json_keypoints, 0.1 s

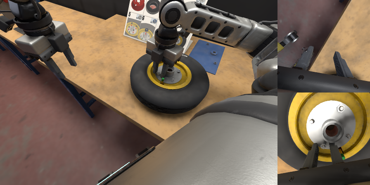R 340 -282 88, 0 0 -100, -96 -26 0, 27. L 466 11 152, 0 0 -100, 65 -76 0, 50. Base. Head -32 54. Camera 102 -39 408, 50 -31 -81, -53 -85 0
{"right": {"points": [340.4, -282.7, 208.2, 362.8, -276.0, 88.3, 317.9, -288.3, 88.2]}, "left": {"points": [465.8, 10.4, 272.0, 488.8, -16.1, 151.9, 442.9, 37.3, 152.0]}, "base": [0.0, 0.0, 0.000], "head": [-0.557, 0.943]}

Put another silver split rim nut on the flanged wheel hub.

{"right": {"points": [340.0, -282.1, 209.8, 357.2, -265.6, 89.8, 323.2, -299.1, 89.8]}, "left": {"points": [465.8, 10.2, 272.1, 488.8, -16.2, 152.0, 442.9, 37.2, 152.1]}}
